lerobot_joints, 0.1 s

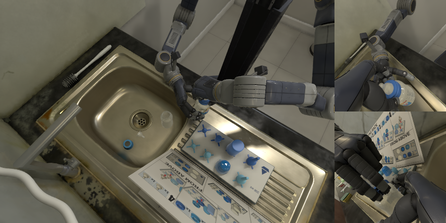R joints 35 18 -58 81 91 -53 1, 443 82 215, -36 90 -24, 93 37 0, 85, tips 15 -3 124, 21 97 126, 4 96 125, -12 97 122, -28 97 106. L joints 34 56 -60 89 84 -94 -54, 444 78 264, 0 0 -100, 17 99 0, 35, tips 15 -21 124, 23 -70 125, 5 -72 125, -10 -43 56, -22 -41 51. Torso joints 637. Base. Camera 748 197 835, -28 -30 -91, -66 75 -4
{"right_j1.pos": 34.9, "right_j2.pos": 17.5, "right_j3.pos": -58.4, "right_j4.pos": 81.4, "right_j5.pos": 90.5, "right_j6.pos": -52.5, "right_j7.pos": 0.8, "right_grip.pos": 88, "right_thumb_x.pos": 15.2, "right_thumb_y.pos": -3.4, "right_thumb_z.pos": 124.1, "right_index_x.pos": 20.7, "right_index_y.pos": 96.6, "right_index_z.pos": 125.6, "right_middle_x.pos": 4.1, "right_middle_y.pos": 96.4, "right_middle_z.pos": 125.2, "right_ring_x.pos": -12.4, "right_ring_y.pos": 96.8, "right_ring_z.pos": 121.9, "right_little_x.pos": -27.8, "right_little_y.pos": 97.2, "right_little_z.pos": 105.8, "left_j1.pos": 34.5, "left_j2.pos": 55.9, "left_j3.pos": -60.4, "left_j4.pos": 89.4, "left_j5.pos": 84.0, "left_j6.pos": -94.0, "left_j7.pos": -54.2, "left_grip.pos": 36, "left_thumb_x.pos": 14.5, "left_thumb_y.pos": -21.5, "left_thumb_z.pos": 124.0, "left_index_x.pos": 23.0, "left_index_y.pos": -70.4, "left_index_z.pos": 125.2, "left_middle_x.pos": 5.3, "left_middle_y.pos": -71.9, "left_middle_z.pos": 125.1, "left_ring_x.pos": -9.9, "left_ring_y.pos": -43.2, "left_ring_z.pos": 56.0, "left_little_x.pos": -21.9, "left_little_y.pos": -41.5, "left_little_z.pos": 50.6, "t1.pos": 636.5, "forward.pos": 0.0, "left.pos": 0.0, "turn_left.pos": 0.0}

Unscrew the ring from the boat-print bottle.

{"right_j1.pos": 35.0, "right_j2.pos": 17.6, "right_j3.pos": -58.5, "right_j4.pos": 81.4, "right_j5.pos": 90.1, "right_j6.pos": -52.6, "right_j7.pos": 1.0, "right_grip.pos": 89, "right_thumb_x.pos": 15.0, "right_thumb_y.pos": -3.3, "right_thumb_z.pos": 124.0, "right_index_x.pos": 20.7, "right_index_y.pos": 96.6, "right_index_z.pos": 125.6, "right_middle_x.pos": 4.2, "right_middle_y.pos": 96.7, "right_middle_z.pos": 125.1, "right_ring_x.pos": -12.3, "right_ring_y.pos": 97.0, "right_ring_z.pos": 121.8, "right_little_x.pos": -27.7, "right_little_y.pos": 97.4, "right_little_z.pos": 105.8, "left_j1.pos": 30.4, "left_j2.pos": 59.1, "left_j3.pos": -60.5, "left_j4.pos": 82.3, "left_j5.pos": 89.2, "left_j6.pos": -99.3, "left_j7.pos": -67.8, "left_grip.pos": 21, "left_thumb_x.pos": 18.7, "left_thumb_y.pos": -58.0, "left_thumb_z.pos": 110.1, "left_index_x.pos": 21.1, "left_index_y.pos": -51.9, "left_index_z.pos": 119.7, "left_middle_x.pos": 5.5, "left_middle_y.pos": -53.7, "left_middle_z.pos": 118.7, "left_ring_x.pos": -10.0, "left_ring_y.pos": -43.5, "left_ring_z.pos": 55.9, "left_little_x.pos": -21.1, "left_little_y.pos": -40.7, "left_little_z.pos": 51.3, "t1.pos": 636.8, "forward.pos": -0.1, "left.pos": -0.1, "turn_left.pos": 0.0}
